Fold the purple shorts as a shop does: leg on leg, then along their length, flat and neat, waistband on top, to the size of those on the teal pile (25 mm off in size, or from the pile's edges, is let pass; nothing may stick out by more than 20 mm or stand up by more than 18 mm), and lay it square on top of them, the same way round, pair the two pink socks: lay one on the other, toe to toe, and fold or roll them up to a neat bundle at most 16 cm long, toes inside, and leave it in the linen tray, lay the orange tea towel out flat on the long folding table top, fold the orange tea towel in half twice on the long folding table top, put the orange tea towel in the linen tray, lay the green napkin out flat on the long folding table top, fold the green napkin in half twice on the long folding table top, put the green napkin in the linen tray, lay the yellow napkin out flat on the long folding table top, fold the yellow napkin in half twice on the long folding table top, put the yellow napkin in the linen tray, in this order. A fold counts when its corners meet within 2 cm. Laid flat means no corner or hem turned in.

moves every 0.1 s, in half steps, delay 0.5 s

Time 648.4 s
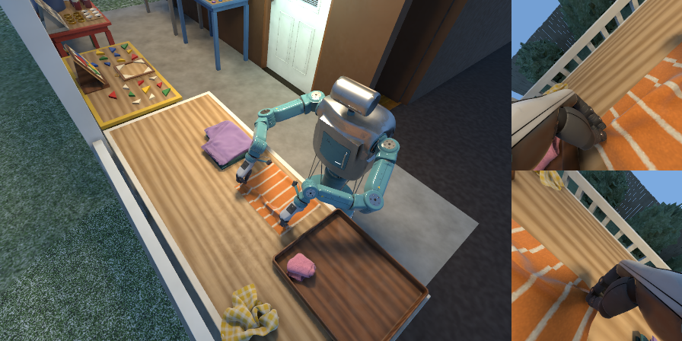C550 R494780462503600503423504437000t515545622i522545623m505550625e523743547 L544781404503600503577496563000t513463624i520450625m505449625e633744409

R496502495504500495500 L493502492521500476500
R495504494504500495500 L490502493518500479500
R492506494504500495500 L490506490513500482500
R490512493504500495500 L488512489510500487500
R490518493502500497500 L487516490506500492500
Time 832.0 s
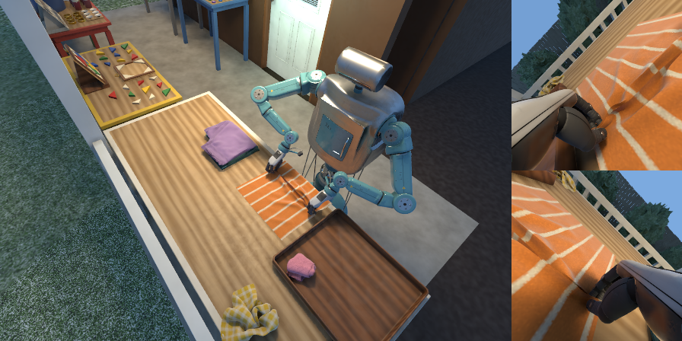C550 R535789488498600499418498443003t516538622i520554624m504558623e512712554 L581789425499600499582502556001t516461622i520445624m504444623e670743410

hold
Ri502483493 Lm500507497
Rt504522492m501496499 Lt501479491
hold
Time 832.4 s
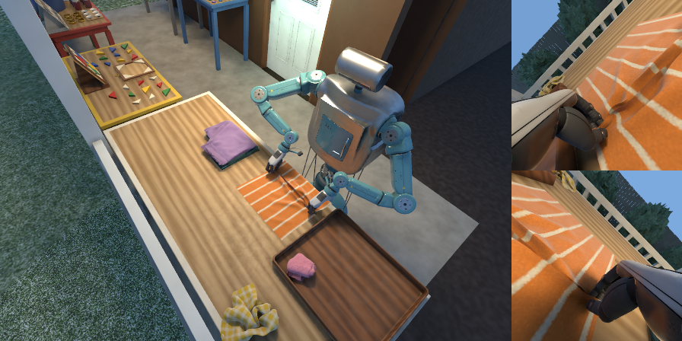C550 R535788488498600499418498443003t514538622i518554624m504557623e512712554 L582789425499600499582501557001t517461622i522446624m505444624e670743410

Rt504522491i503483493
Rt504522491i503482493m500495498
hold
R499502502501498498500t504523491 L500502503
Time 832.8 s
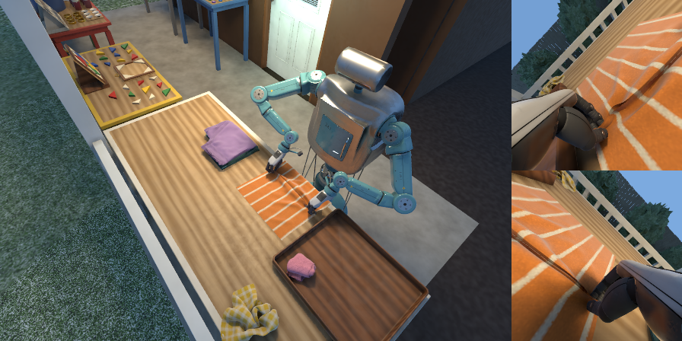C550 R535788488498600499418498443003t514537623i517553625m504556623e512712554 L582788425499600499582501557001t517462623i522446625m505445624e670743410

R499490502501496498500i503481492m500494497 L499490502501504498500
R498478499501494498500t504524490 L497478500501506498500i498515493
R497470498501492498500 L497470498501506498500
R497468498501492498500t503525490i500481492 L498470496501506498500
R497468498501492498500 L498470496
R498474499501494498500m500494498 L500476497501504498500t500478491
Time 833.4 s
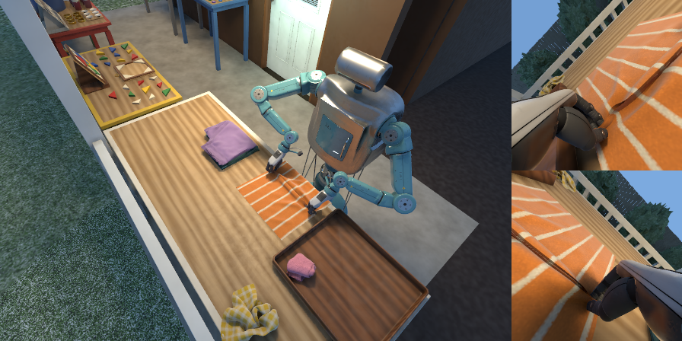C550 R534788488499600499418499442003t514537623i517553625m504556624e512711555 L582788425499600500583501556001t517462623i522446625m505445624e670743409

R500486500500496500500i497481491
Rt502526489
Rm501493497 Lm500507497
hold
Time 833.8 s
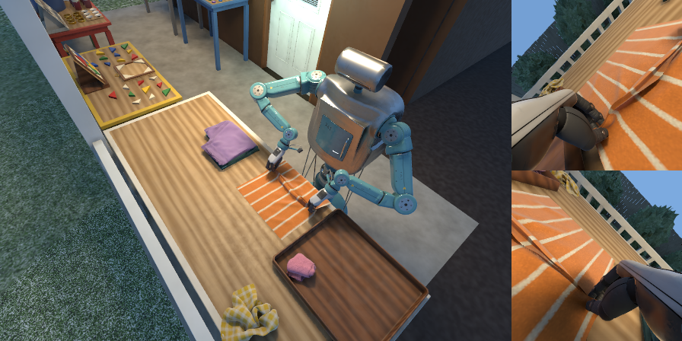C550 R534782488500600500422500438002t515537624i522552626m504555624e510706557 L581782425500600500585500553001t518462623i524447625m505445624e669740407

hold
hold
hold
hold
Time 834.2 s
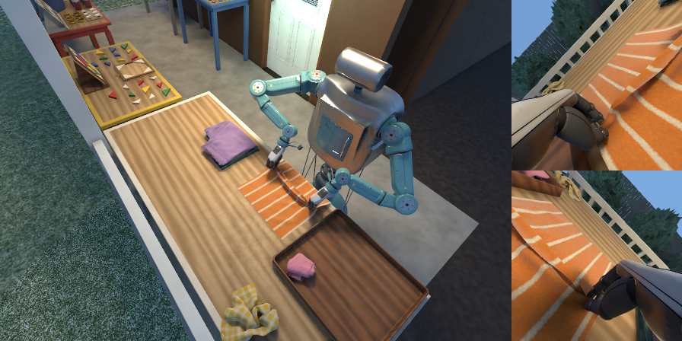C550 R534779488500600500423500436002t515537624i521552626m504555624e510705557 L581780425501600501586499552001t518461623i524446625m505445624e668740406

hold
hold
hold
hold
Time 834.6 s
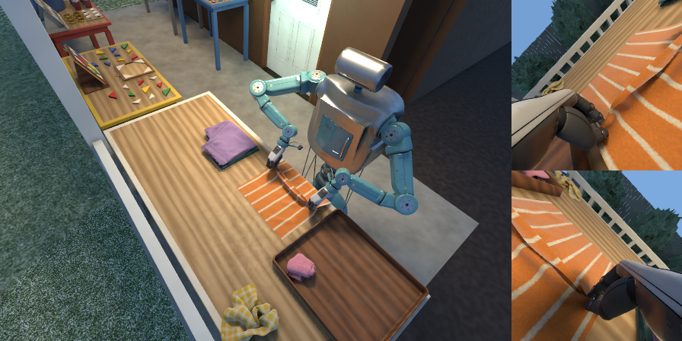C550 R534779488500600500423500436002t515537624i521552626m505555624e510705557 L581780425501600501586499552001t518462623i524446625m505445624e668740406

hold
hold
hold
hold
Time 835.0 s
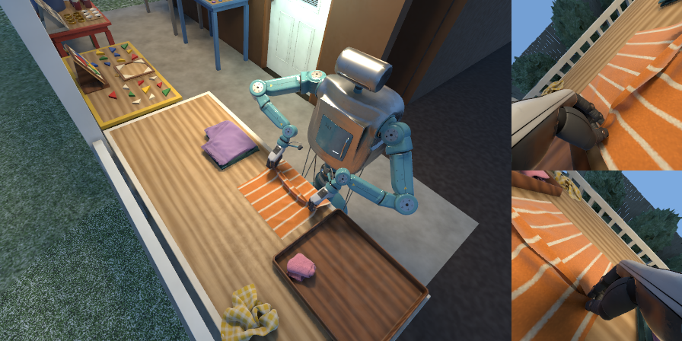C550 R534779488500600500423500436002t515537624i521552626m505555624e510705557 L581780425501600501586499552001t518462623i524446625m505445624e668740406

R498484499499498502500e497484500 L498484499498500503500
R495468496498496503500 L495466496498502506500
R491450496496494505500 L493448492497504508500
R488442493495492506500 L492438491495504506500
R486436492494490505500e496460519 L487436490495504506500
R484438488494490505500 L484436488496504509500
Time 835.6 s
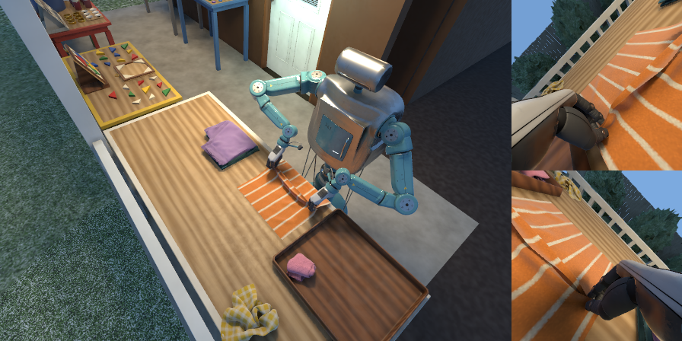C550 R534778488500600500423500436002t515537624i521552626m505555624e510704557 L581779425500600500586500552001t518462623i524446625m505445624e668740406

R482440487492492507500 L482440487496504509500e486478482
R481442488493494510500 L480440487494504511500
R480446487491496508500 L476442485494504511500
R475448484491496508500 L473444482494504511500
